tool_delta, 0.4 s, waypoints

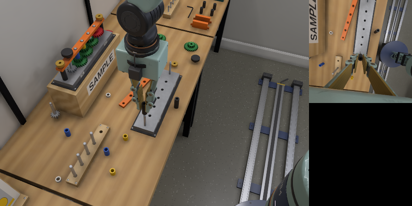R -31 732 584, 0 100 0, 94 0 -35, 16. Camera 878, 0 78 62, 100 0 0

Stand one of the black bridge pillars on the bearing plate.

R500500532500500500484
